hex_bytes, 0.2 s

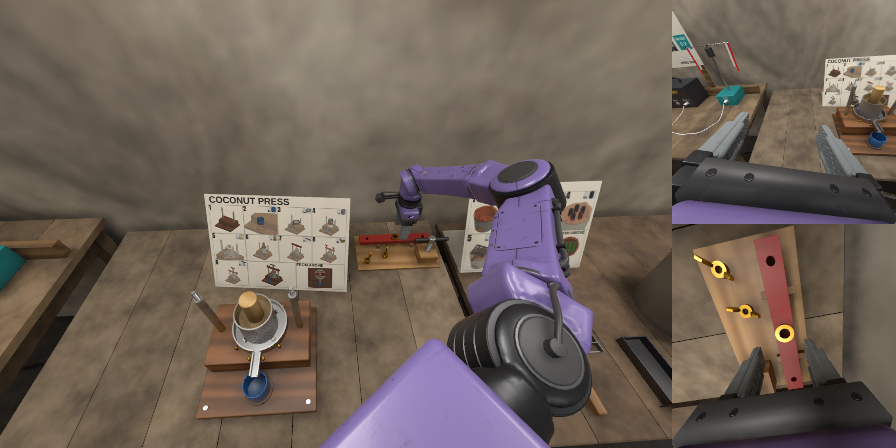R 223 688 610, 0 100 0, -5 0 100, 56. L -519 379 -111, -19 32 93, 95 29 9, 94. Base. Head -38 47. Camera 776, 0 74 68, 100 0 0

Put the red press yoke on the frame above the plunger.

805808827800800800673800800800800800800000800800800800800
